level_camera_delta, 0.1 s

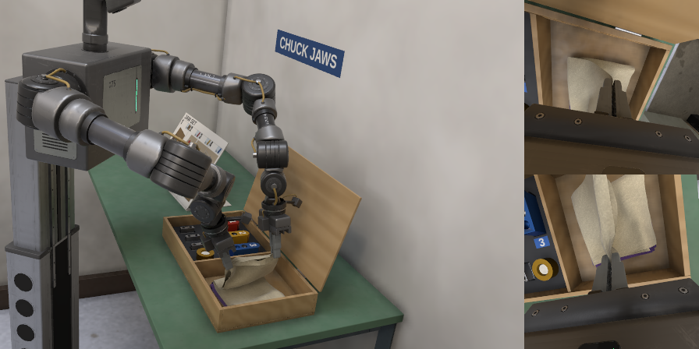R -6 757 1285, 31 93 21, 42 6 -90, 3. L 126 741 1343, 15 98 -12, 41 -17 -89, 3. Base. Camera 880, 4 35 93, 99 -12 0

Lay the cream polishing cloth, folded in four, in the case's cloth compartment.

R507511489500500500497 L506512488500500499497 B500500500
